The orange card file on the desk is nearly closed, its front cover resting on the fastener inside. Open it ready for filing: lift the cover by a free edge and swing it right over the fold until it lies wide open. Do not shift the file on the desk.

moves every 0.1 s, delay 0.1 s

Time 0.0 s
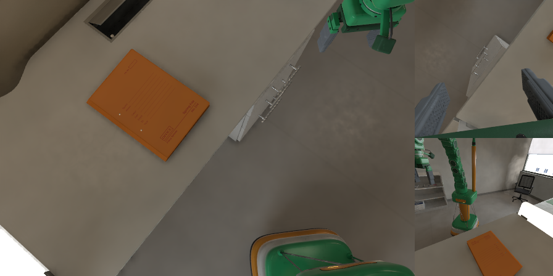C575 R577656342500600500401500489094e592578277

hold
R495505500500500502500
R487515501499500506500
R478526502498499511500
R471536503498499515493
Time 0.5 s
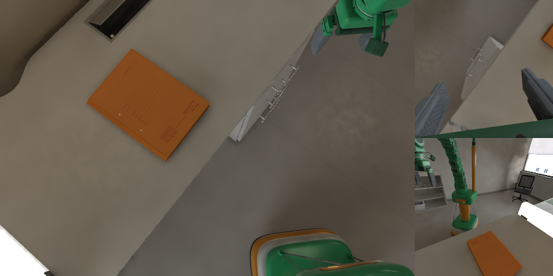C575 R571662342491600499401491489094e594581280

R467541503498499517500
R466541504499500518496
R466542503498500518500
R467541504498499518495
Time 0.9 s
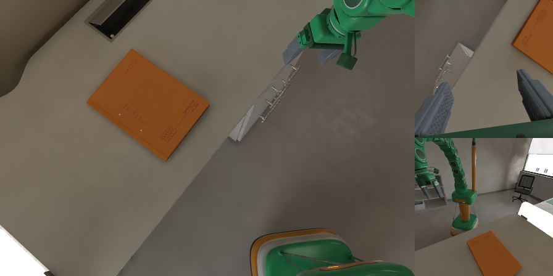C575 R556680344466594495407466488083e599591288

R467541504499499518500
R467541502498500518496
R468540503498500518500
R469540504499499518495
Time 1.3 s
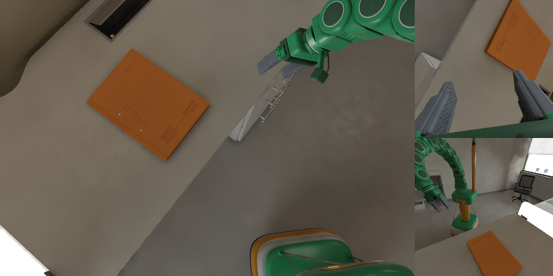C575 R542698345443582492419442489074e605608299

R469542503499499517500
R469541502498500517495
R469540503498500518500
R469542504499500518496
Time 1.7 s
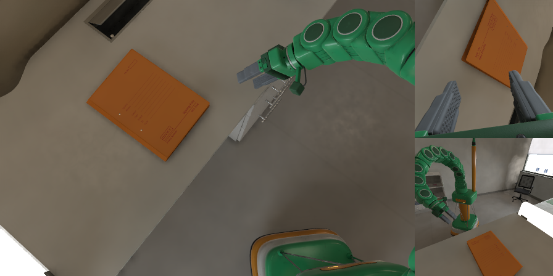C575 R528716347424564488437423490064e607632309

R472539504499500517500
R475538502498500515500
R476535501499500515495
R479533502499501513500e481549507
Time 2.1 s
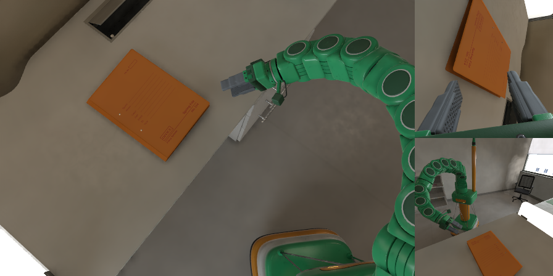C575 R517732348411544486457410491055e600658313

R481529501499501512495e482542511
R485524502499500510500e485534512
R489519501499500508500e489527510
R493510501500500505500e494515506
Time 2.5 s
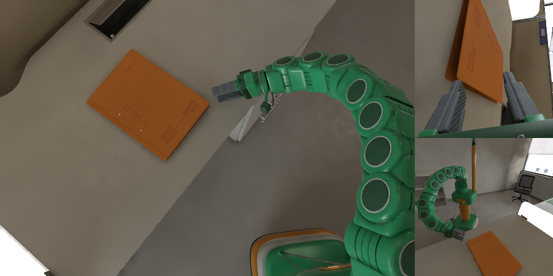C575 R510743348406530484471405493050e593673318

hold
hold
hold
R499505498500501500500
R498510497
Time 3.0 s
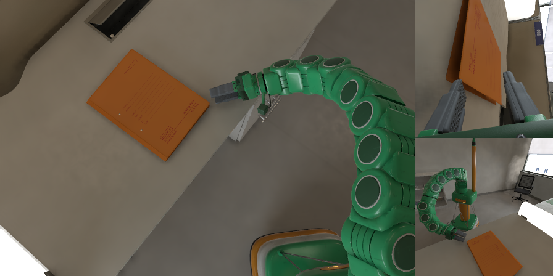C575 R509744349405528485473404493050e593675318

R496512496
R494511497
R490506497
R487502498
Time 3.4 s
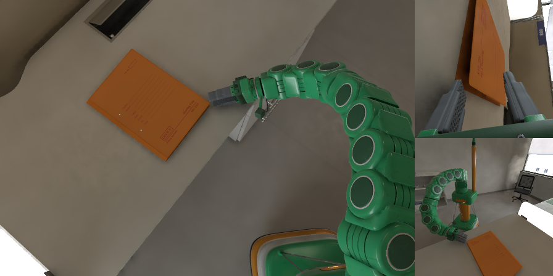C575 R507749347405528485473404493050e590678318

R487501498
R490500498
R493500499
R496499499
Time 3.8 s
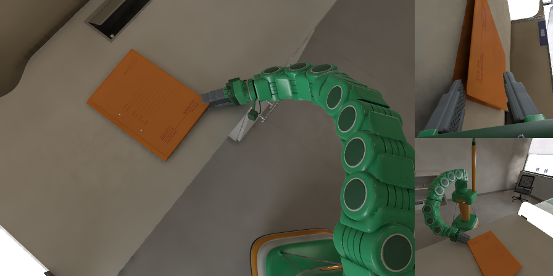C575 R502749346405528486472404493050e586679318

R498495499502499499500
R500489499505497498494
R500480497509494496500
R499472494512492494485
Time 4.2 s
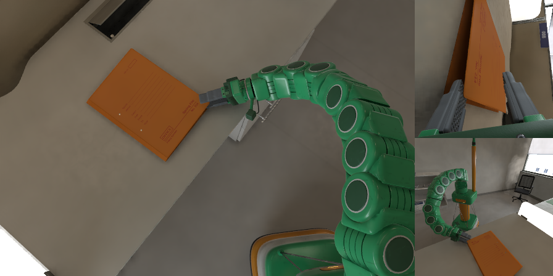C575 R501746346406531484470405487044e586672317

R498470492513492493500
R497470491513492492479
R496475491510493492500
R496480494508495494500
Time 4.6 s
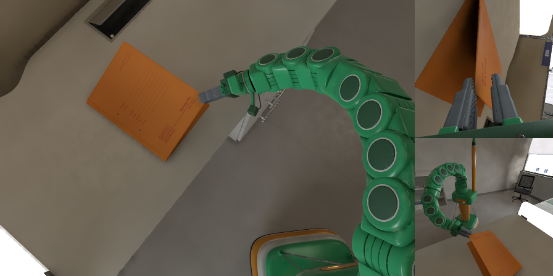C575 R500734342413545481463414466009e586654315

R498489496504497497500
hold
hold
R500500500500500500500
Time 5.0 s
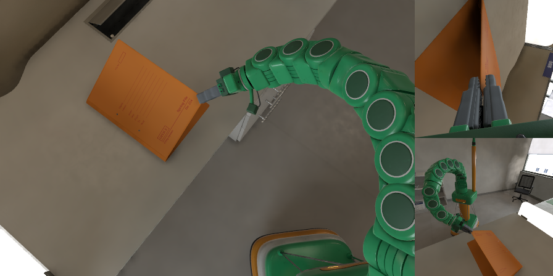C575 R499730341415549480461417460008e585650314

R500498499
R498493496502498498500
R495487494505497496500
R493481491507497495500
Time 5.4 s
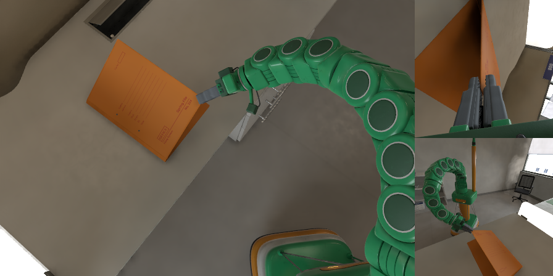C575 R498727339417553480459420456008e584646313

R492479488508496494500
R491479487508496493500
R490480487508497493500
R490480487508498493500
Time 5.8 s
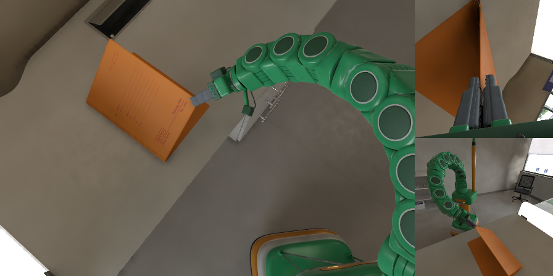C575 R494718334424563483454430445008e579632306

R490482484508497492500
R489484483508497492500
R488484484508498493500
R488484483509499493500
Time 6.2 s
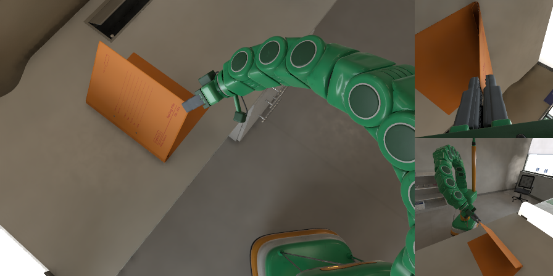C575 R489711327432573489449443435008e571619296

R487485481509499492500
R484485478511498490500
R481485474513498489500
R479487471514499489500
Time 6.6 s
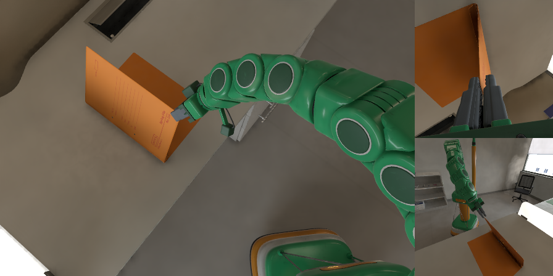C575 R482704317443582501444462426008e557607279

R477489470515500489500
R477491470515500489500
R478494471516500489500
R479499471516500490500
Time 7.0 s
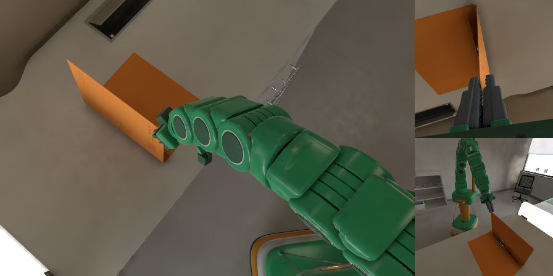C575 R472700304458588521440490421008e538601250

R479503471516500490500e462512434
R478506471517499491500e466517437
R477507470517498491500e469523438
R477510470517498492500e472528441
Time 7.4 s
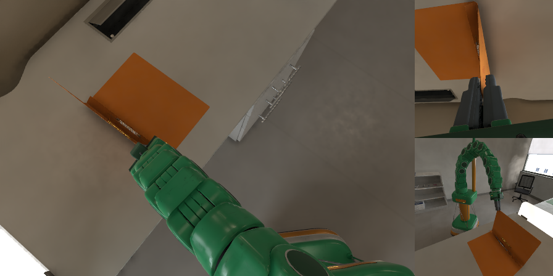C575 R463703292470586542442519421008e522609222

R477514470517497493500e475533445
R477517470517496493500e479536450
R478520471517495493500e481539455
R479523472517494493500e484541460
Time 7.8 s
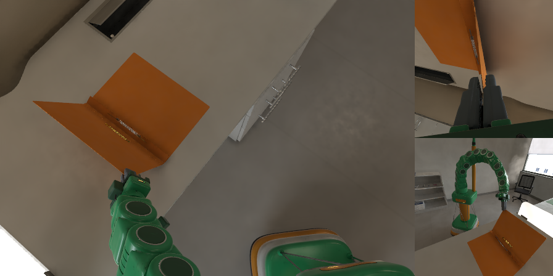C575 R452710279476575562450545426008e513624200

R479524473516493493500e487542466
R480525476515492494500e490542472
R483528478515491494506e492542478
R485529481515491493500e492540483
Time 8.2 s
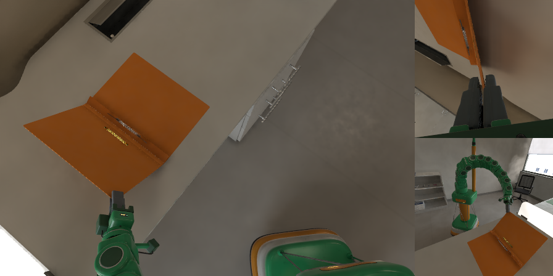C575 R444722268476561576464567435014e508643187

R485528484514490492505e491535487
R487530486513489492500e491532491
R489530487512488492508e492531492
R490530489511488491500e493530496
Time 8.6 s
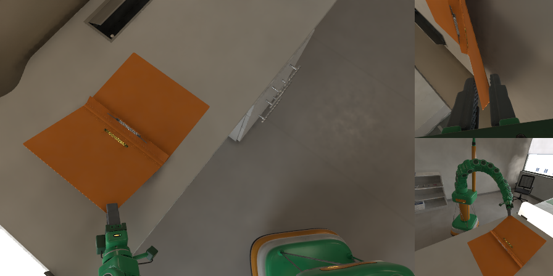C575 R438735262469547583482582446027e504658183

R490530491510488490508e493529499
R492527493509489491500e494525501
R494524495507490492508e495520501
R496517497505492494500e496513502
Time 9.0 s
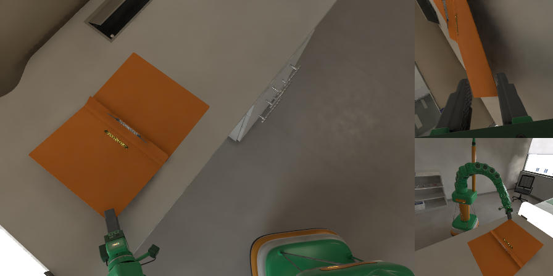C575 R434747259462541583502590457043e501669183

R498513498503495495500e497509501
hold
R500501500
R500499501500500500500
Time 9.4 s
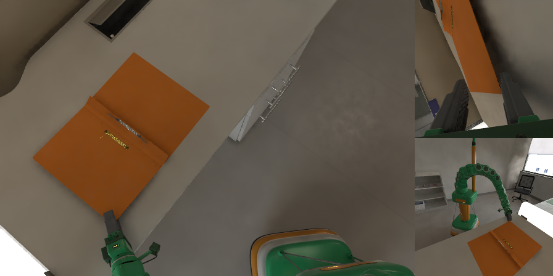C575 R434750258460540582508591460043e500672183

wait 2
R500500500
R502500497
R504500492e498497489
R507499486e497495481
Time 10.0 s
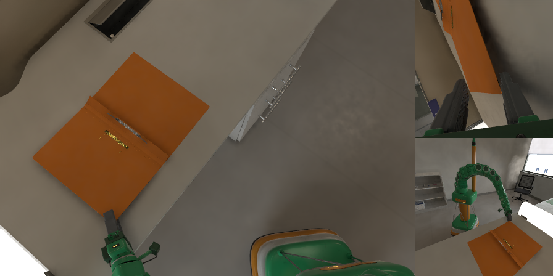C575 R434750257460540582508591460043e500671181

R510498481e500494476
R511492478500500500520e501488473
R511483477e502480472
R510472481501501499540
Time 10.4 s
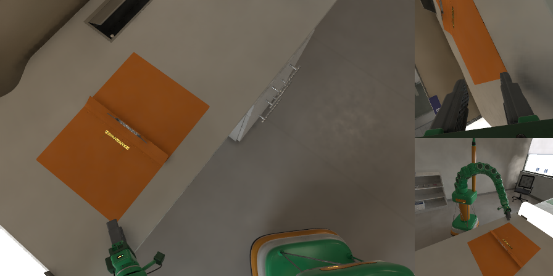C575 R438747249459540582508591460050e501666170

R507462484501501499538
R505461490
R504468494
R502478496
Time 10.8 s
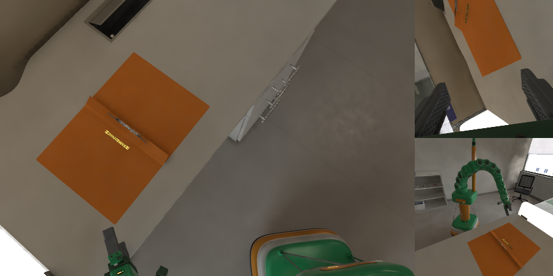C575 R441733243459540582509591460094e506654163

hold
hold
R500500500
hold
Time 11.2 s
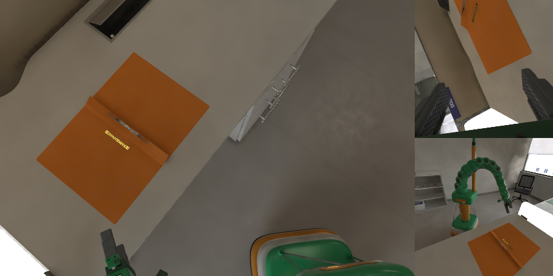C575 R441729243460540582509591460094e506652162

hold
hold
R500499501
hold
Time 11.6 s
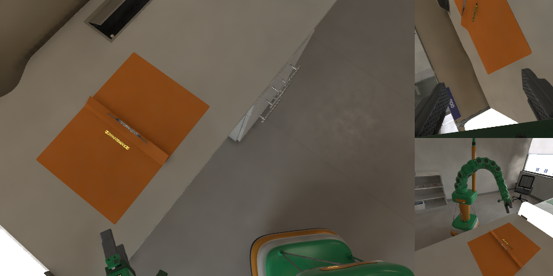C575 R441729243460540582509591460094e506652163

hold
hold
hold
hold
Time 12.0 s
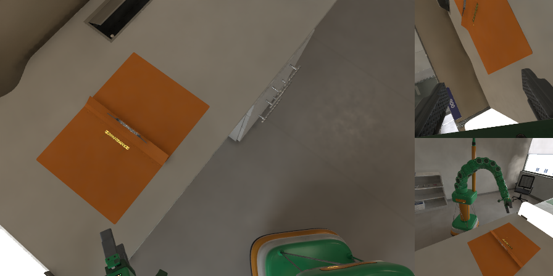C575 R441729243460540583509591460094e506651163

done
